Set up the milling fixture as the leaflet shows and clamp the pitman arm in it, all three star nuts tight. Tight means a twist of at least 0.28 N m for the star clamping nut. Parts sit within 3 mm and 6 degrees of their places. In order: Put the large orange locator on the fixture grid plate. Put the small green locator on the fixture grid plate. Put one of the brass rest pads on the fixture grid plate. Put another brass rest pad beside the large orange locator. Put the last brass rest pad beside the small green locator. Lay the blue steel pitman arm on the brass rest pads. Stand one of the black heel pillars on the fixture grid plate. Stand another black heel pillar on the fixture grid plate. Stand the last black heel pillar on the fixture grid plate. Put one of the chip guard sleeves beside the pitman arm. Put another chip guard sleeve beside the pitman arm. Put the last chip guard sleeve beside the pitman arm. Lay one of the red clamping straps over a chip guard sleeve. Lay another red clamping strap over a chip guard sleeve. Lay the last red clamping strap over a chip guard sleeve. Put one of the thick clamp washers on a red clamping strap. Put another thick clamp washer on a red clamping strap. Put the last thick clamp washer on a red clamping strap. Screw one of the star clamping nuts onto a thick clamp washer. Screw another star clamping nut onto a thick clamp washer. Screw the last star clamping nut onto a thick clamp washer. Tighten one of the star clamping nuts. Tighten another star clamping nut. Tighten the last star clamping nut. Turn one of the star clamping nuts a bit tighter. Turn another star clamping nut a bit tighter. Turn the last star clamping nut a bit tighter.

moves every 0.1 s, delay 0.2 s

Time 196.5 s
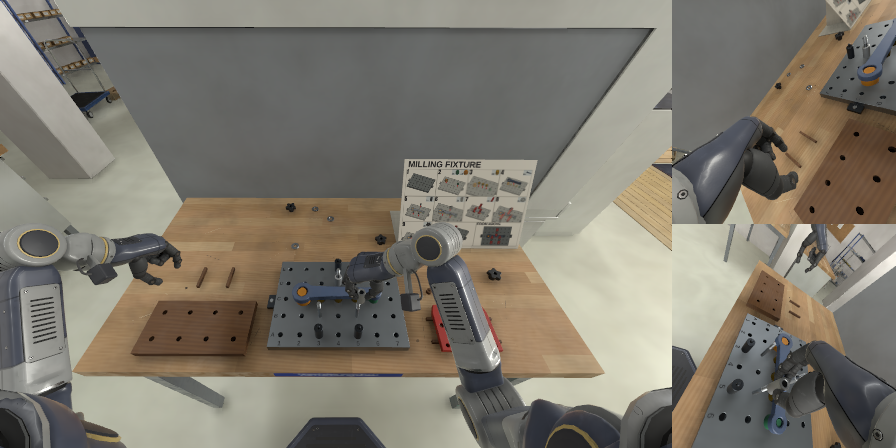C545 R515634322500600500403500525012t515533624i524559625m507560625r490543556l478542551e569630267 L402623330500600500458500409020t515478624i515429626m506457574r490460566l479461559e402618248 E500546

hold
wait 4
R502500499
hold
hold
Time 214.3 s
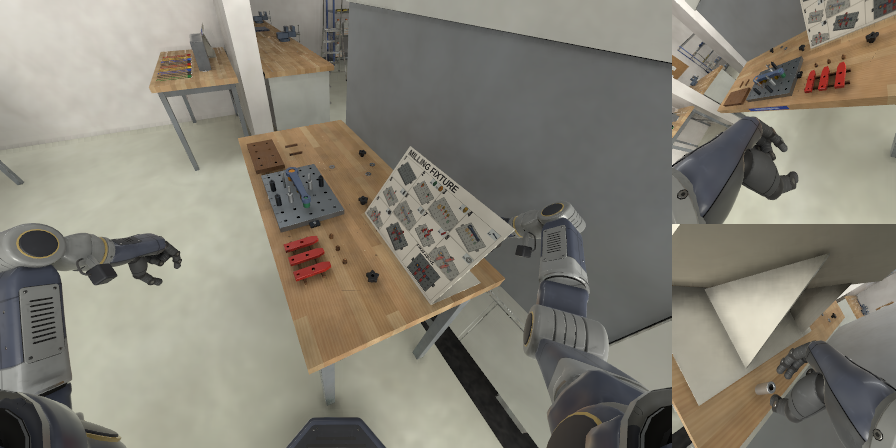C545 R614653377512598513425500566032t515524624i524570625m506570625r490540566l479539560e595606288 L402623330500600500458500409020t515478624i515429626m506457574r490460566l479461559e402618248 E500546

R501515500500500500500
R500513499
R499509499
R499505498
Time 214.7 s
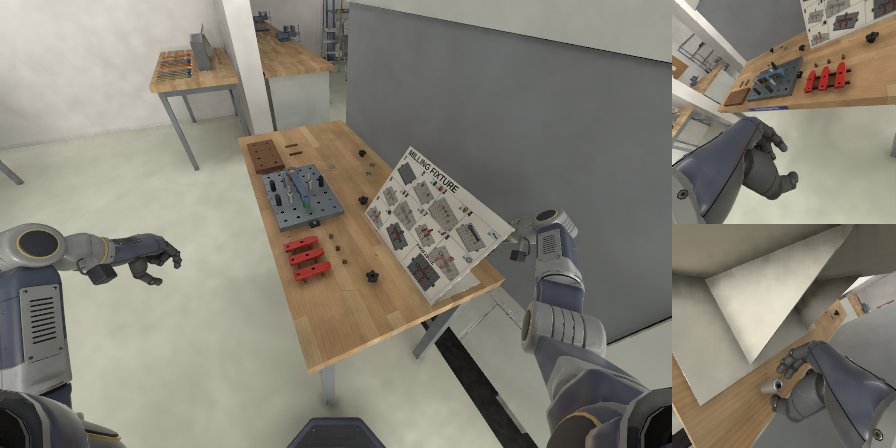C545 R614659377511599513425500566032t515524624i524570625m506570625r490540566l479539560e594605289 L402623330500600500458500409020t515478624i515429626m506457574r490460566l479461559e402618248 E500546

hold
hold
hold
Rt500507501i500491500m500491500
Rt500501501i500498500m500499500
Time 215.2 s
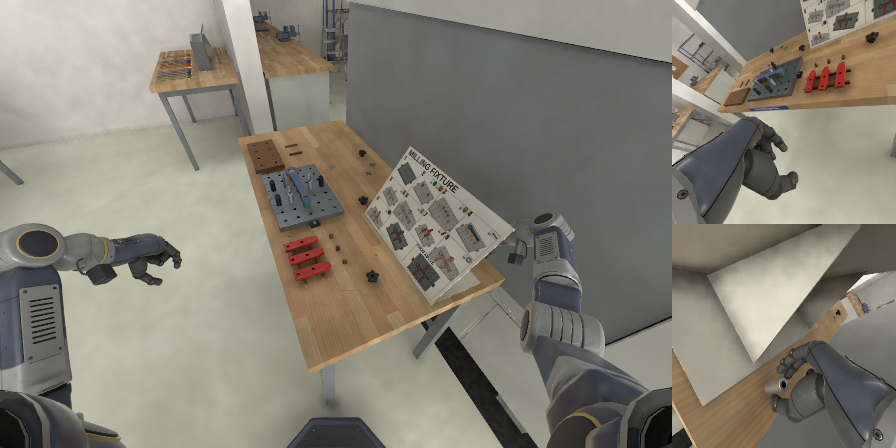C545 R614661377511599513425500566032t515524624i524570625m506570625r490540566l479539560e594605289 L402623330500600500458500409020t515478624i515429626m506457574r490460566l479461559e402618248 E500546

Rt500506499i499496499m500496499r500500499l500500499
Rt500505500i500494500m500494500r501500500l500500499
Ri500496500m500495500r501500500l501500500
Ri500496500m500495500r500500501l500500501
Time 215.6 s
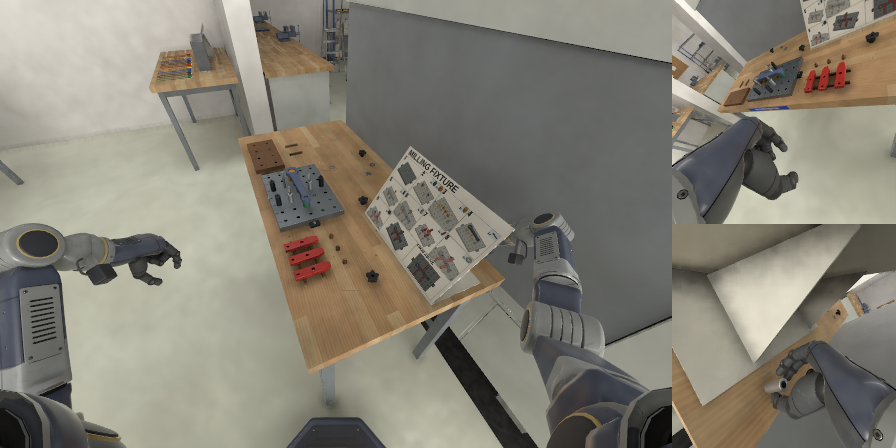C545 R614661377511599513425500566020t515530624i524564625m506565625r490540566l479539559e594605289 L402623330500600500458500409020t515478624i515429626m506457574r490460566l479461559e402618248 E500546

Rm500499500r499500500
Rt500507498i499496499m500497499r499500499l500500499
Rt501513495i499494498m500495497r500500497l501500497
Rt501515495i499492498m500493497
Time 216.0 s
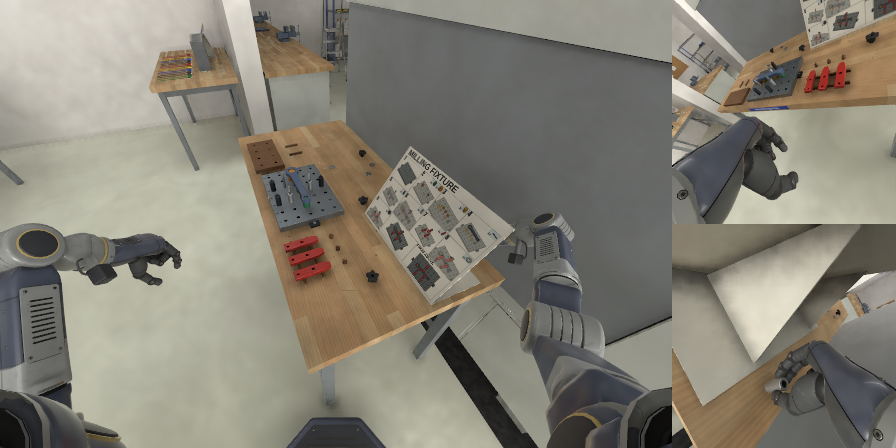C545 R614661377511599513425500566015t515531625i524561625m506561625r490540566l479539560e594605289 L402623330500600500458500409020t515478624i515429626m506457574r490460566l479461559e402618248 E500546

Rr500500497l501500497
Ri498491498m500493498r500500497
Rr500500497l500500498
Rt502514496i498492497r500500497l500500498
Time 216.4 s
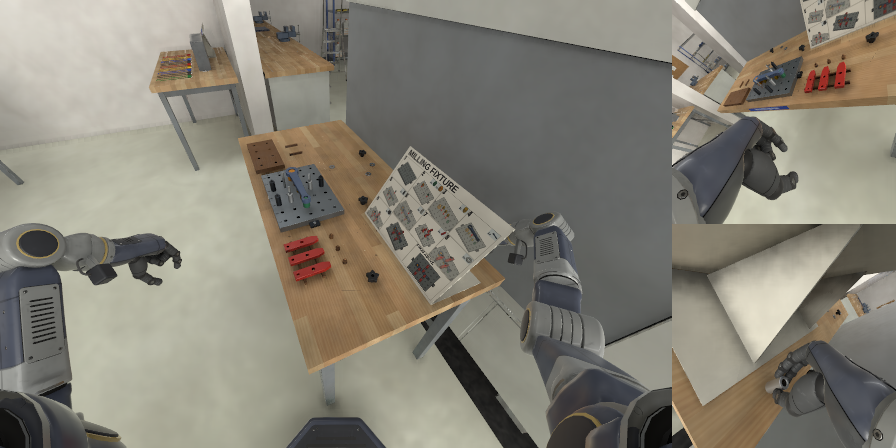C545 R614661377511599513425500566012t515533624i524561626m506560625r490540562l479539556e594605289 L402623330500600500458500409020t515478624i515429626m506457574r490460566l479461559e402618248 E500546

hold
R500493499t502513496i499493497m499494497r500501497l500501498
R501482498l500501498
R505478488t501512496i499493498r500501498l500501498
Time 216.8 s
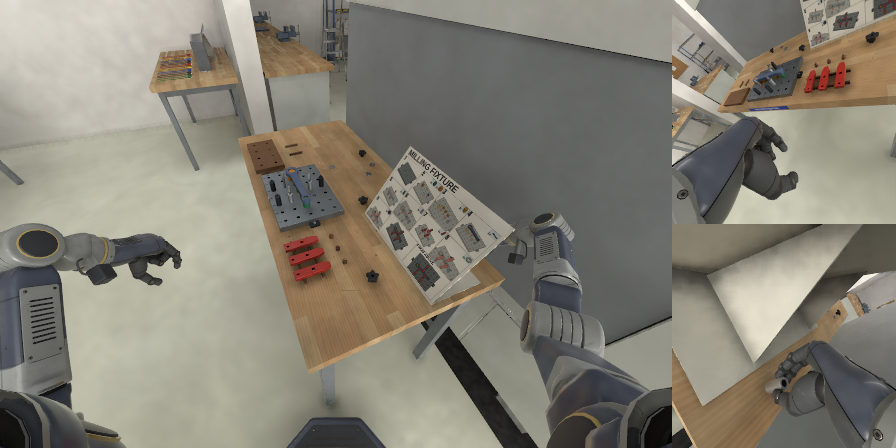C545 R614660377511599513425500566012t515533624i524560625m506559625r490540559l479539554e594605289 L402623330500600500458500409020t515478624i515429626m506457574r490460566l479461559e402618248 E500546

R512483471t501514496r500501498
R518489457i499492498l500501499
R521492451r499501499l500501499e508517468
R520494449r499501499l500501499
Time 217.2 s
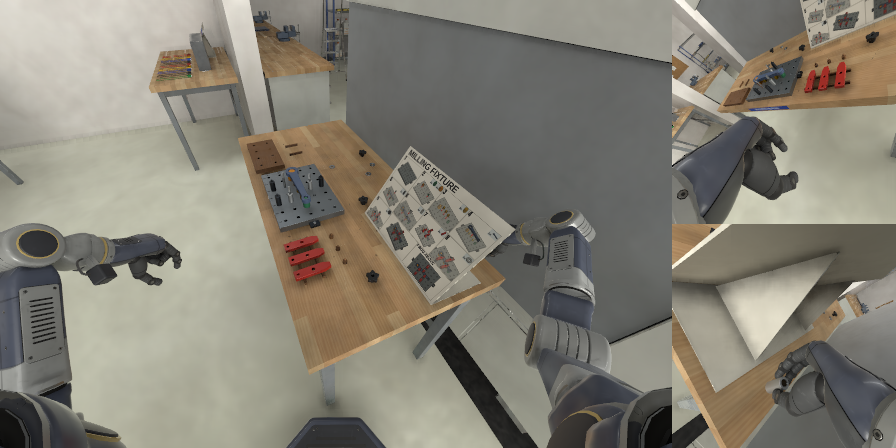C545 R619653367512598513425500566012t515533624i524561626m506559625r490541557l478541552e596611281 L402623329500600500458500409020t515478624i515429626m506457574r490460566l479461559e402618248 E500546

R515495448499498501500t501513496m500495498r500502499
R504492449499495501500t501512496i498493497
R492485452500492500500t501511497i498494498m500496499r500501500
R479479457500489500500t501510497
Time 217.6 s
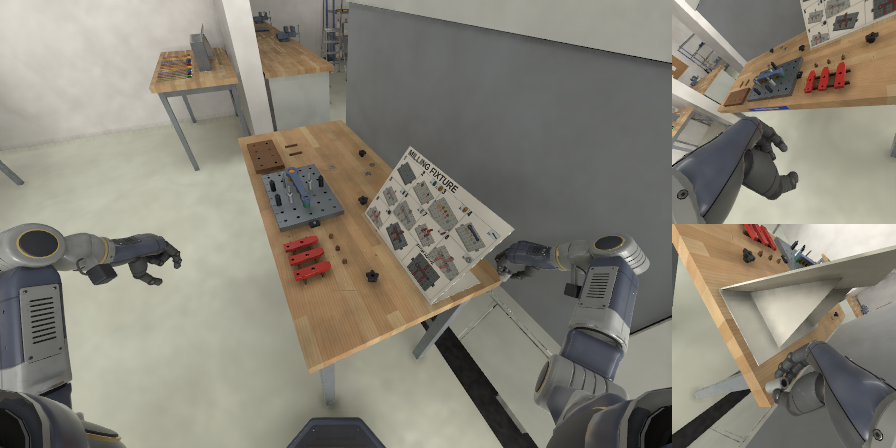C545 R625650345511598513423500564012t515533624i524560626m506559625r490543556l478542551e596618267 L402623330500600500458500409020t515478624i515429626m506457574r490460566l479461559e401618248 E500546

R468474463499488500500t501511497m500496498
R461472469499488500500i499493498
R459472472499488501500e496506485
R458473474499488501500e503502481
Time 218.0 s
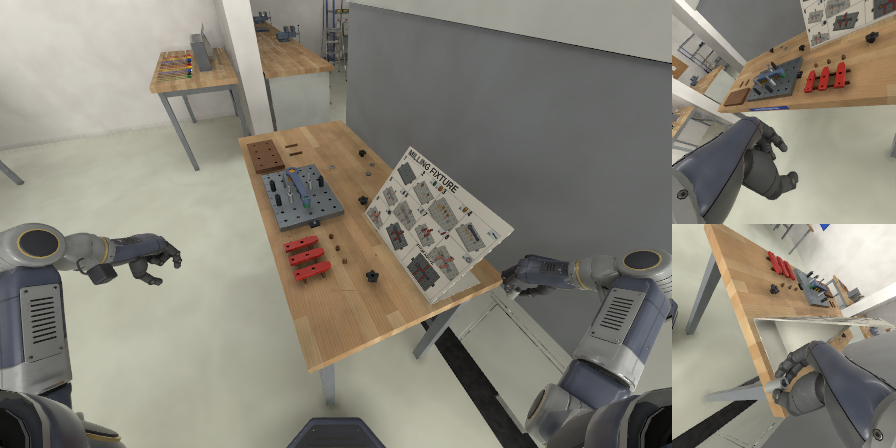C545 R613639329510598516414501550012t515533624i524561626m506559625r490543556l478542551e591624260 L402623330500600500458500409020t515478624i515429626m506457574r490460566l479461559e402618248 E500546

R456474477499488501500e506500482
R455475485499489501500e511496486
R456477495500490501500e517491492
R467484500500492501500e516490497
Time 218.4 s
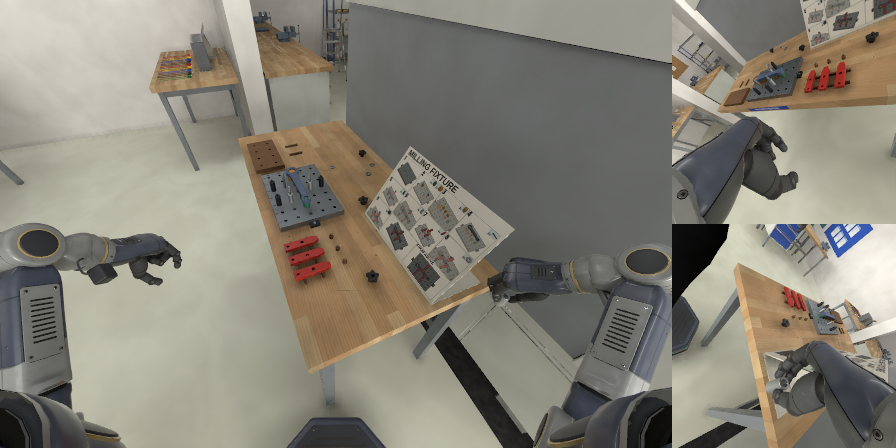C545 R594628320507598516406501535012t515533624i524560626m506560625r490543556l478542551e593624252 L402623330500600500458500409020t515478624i515429626m506457574r490460566l479461559e402618248 E500546

R485493501e509494500
R497498500
R500500499
R500500499500500501500
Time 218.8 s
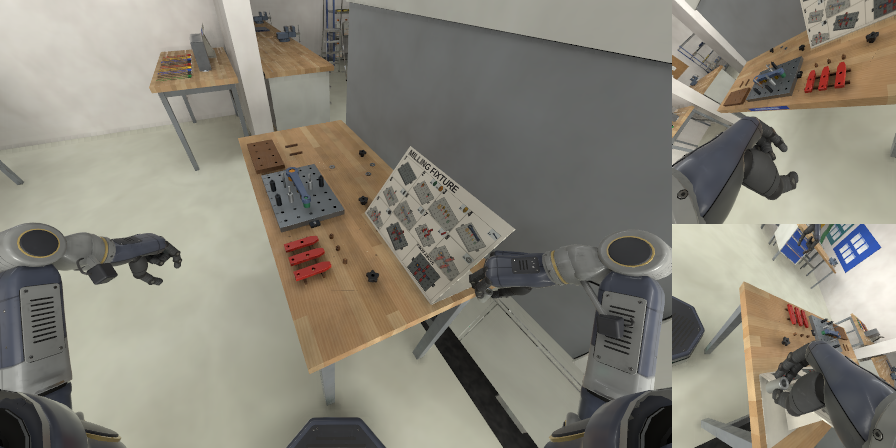C545 R586623319506598517404501528012t515533624i524560626m506560625r490543556l478542551e598622251 L402623330500600500458500409020t515478624i515429626m506457574r490460566l479461559e402617248 E500546

hold
B500501499
B499509492
B498524479
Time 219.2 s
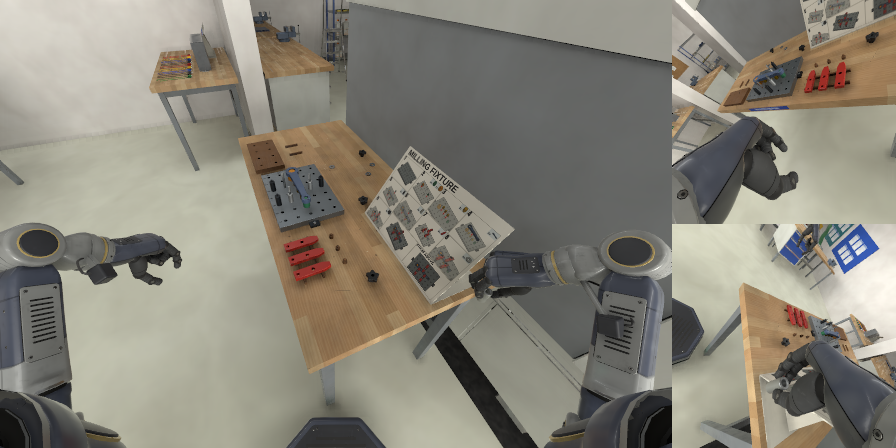C545 R585624320505598517404500528012t515533624i524560626m506560625r490543556l478542551e597622251 L402623330500600500458500409020t515478624i515429626m506457574r490460566l479461559e401617248 E500546

B498538468
B498544463
B497540466
B498529475
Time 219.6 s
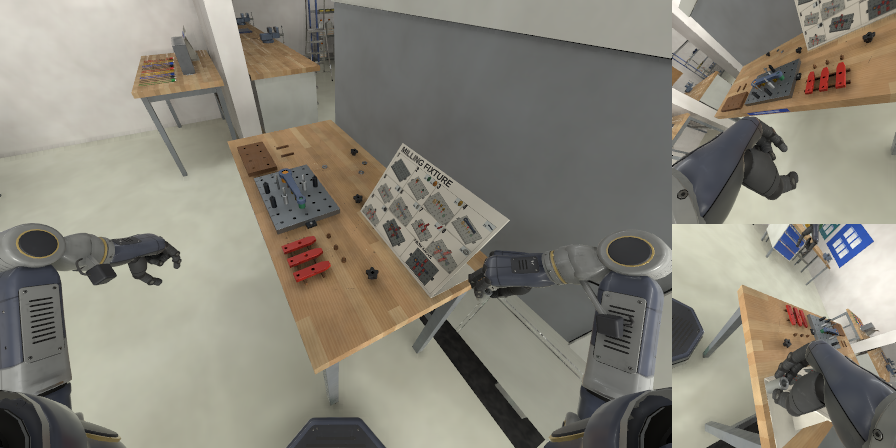C545 R585624320505598517404500528012t515533624i524560626m506560625r490543556l478542551e597622252 L401623330500600500458500409020t515478624i515429626m506457574r490460566l479461559e401618248 E500546

B499513489
B501503496
B502503496
B503509492
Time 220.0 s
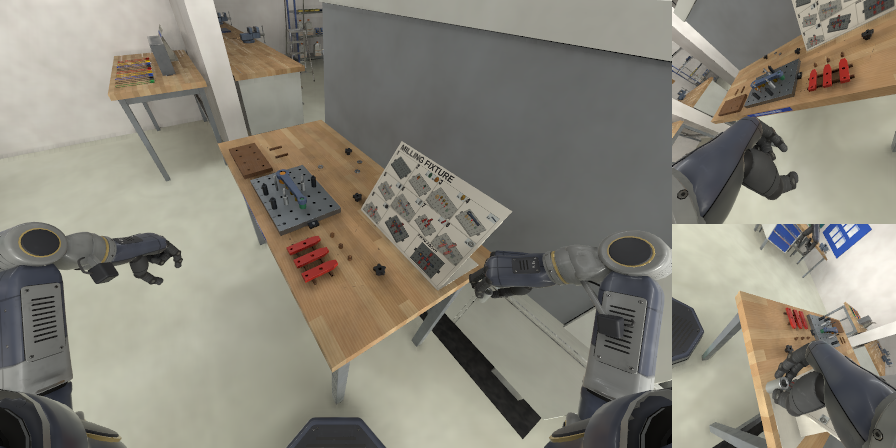C545 R587624320505598517404500528012t515533624i524560626m506560625r490543556l478542551e599622251 L403623330501600500458500409020t515478624i515429626m506457574r490460566l479461559e403617249 E500546

B503515488
B504520484
B506525480
B507528477
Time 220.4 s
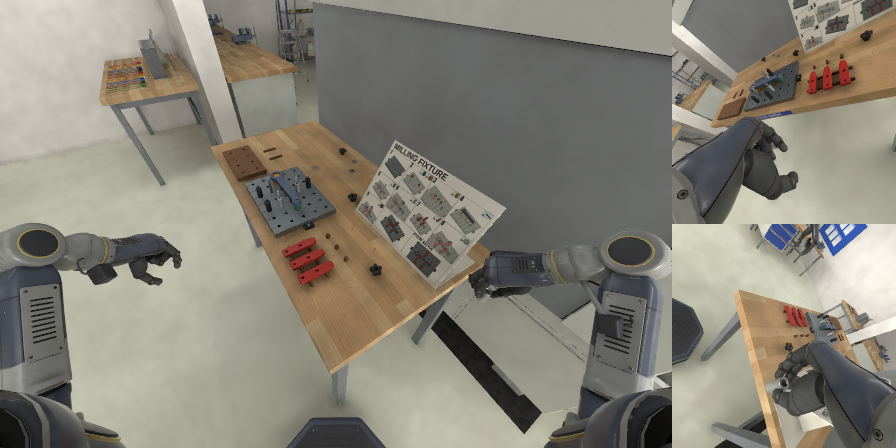C545 R585624320505598517404500528012t515533624i524560626m506560625r490543556l478542551e597622252 L401623330500600500458500409020t515478624i515429626m506457574r490460566l479461559e401617248 E500546

B508532474
B510535470
B511539467
B512542464
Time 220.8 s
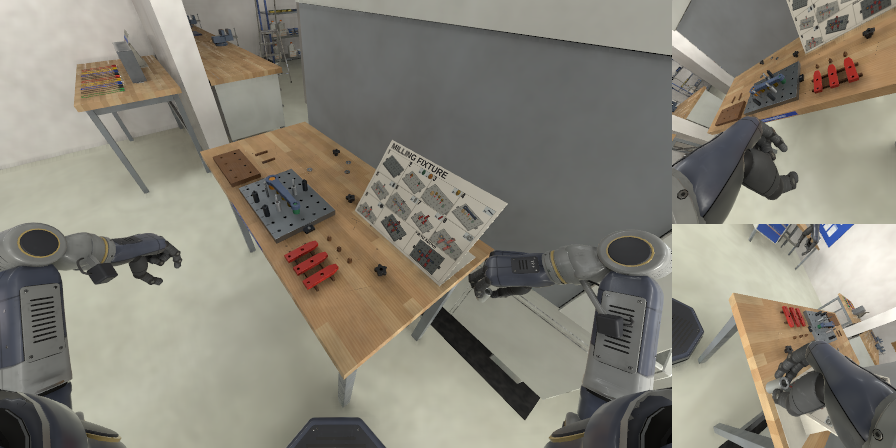C545 R585624320505598517404500528012t515533624i524560626m506560625r490543556l478542551e597622252 L401623330500600500458500409020t515478624i515429626m506457574r490460566l479461559e401618249 E500546

B513546461
B514550458
B514553456
B515555454
